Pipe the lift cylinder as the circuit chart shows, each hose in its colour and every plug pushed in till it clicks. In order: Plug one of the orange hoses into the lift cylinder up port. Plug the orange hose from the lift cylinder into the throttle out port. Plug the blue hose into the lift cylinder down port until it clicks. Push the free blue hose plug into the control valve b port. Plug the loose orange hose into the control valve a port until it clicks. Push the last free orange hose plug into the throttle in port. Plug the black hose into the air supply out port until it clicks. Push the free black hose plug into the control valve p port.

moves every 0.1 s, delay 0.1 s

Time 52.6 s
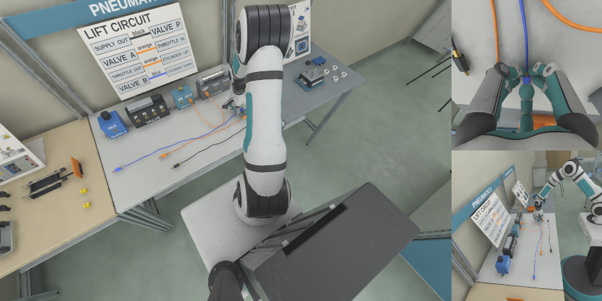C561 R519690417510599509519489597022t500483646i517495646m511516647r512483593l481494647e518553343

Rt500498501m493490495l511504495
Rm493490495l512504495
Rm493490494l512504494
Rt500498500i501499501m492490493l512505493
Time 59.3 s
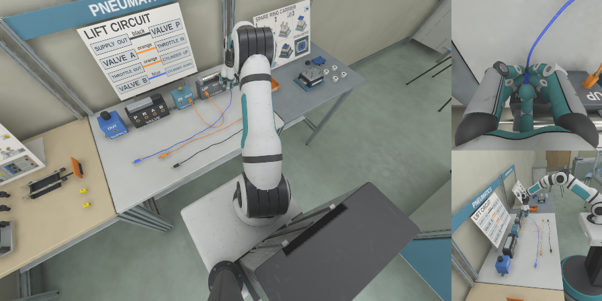C561 R503679453492599511408488536018t500481647i518494647m509506645r513482591l492493645e516570356

Rt500508497r498502505
R498497503t500508496i496502498r497503507
R499498502
R500498501
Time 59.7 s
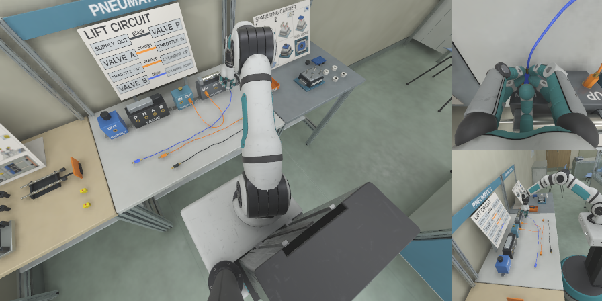C561 R503679453492599512408488536016t500483647i518495647m508507645r512483593l492494645e516569356

R500498500
hold
hold
Rt500496500i500497500m504506500r502498495l493498500
Rt500495500i501496500r503497492
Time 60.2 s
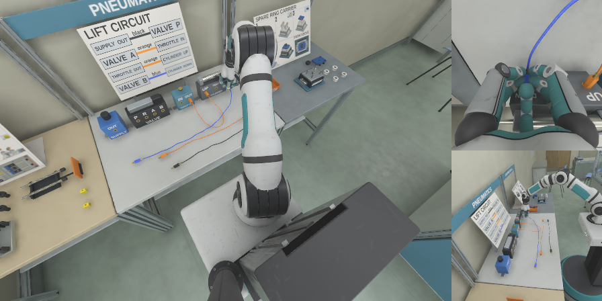C561 R503679452492599512408488536015t500484646i517496646m508507645r511484596l491494645e516569355

Rt500494500i501495500m505506500r503497491l493497500
Rt500498500i500496500m505506500r502498494l493497500
Rt500501500i499499500m502503500r501499499l497499500
Rt500503501i499502500m501501500r499502506
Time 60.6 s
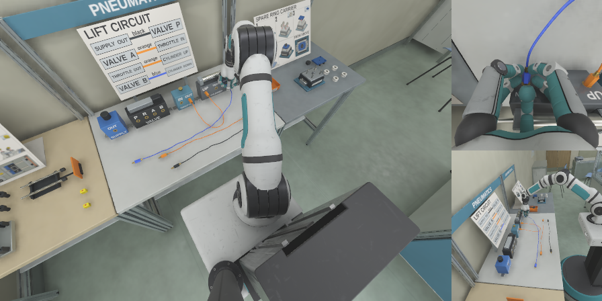C561 R503679453492599512408488536026t500478646i518491647m512513645r514481587l484492645e516569355

Ri499503500r498502506
Rt500502500m499499500r497503506l501500500
Rr496503507
Rr496503507
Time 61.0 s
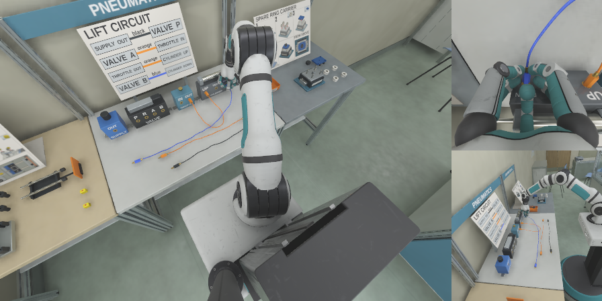C561 R503679452492599512408488536024t500481647i518493647m513514645r513482592l483492645e516569355

R500499500r496503507
Rr497502504
Rr500500501
R501499499r502498497
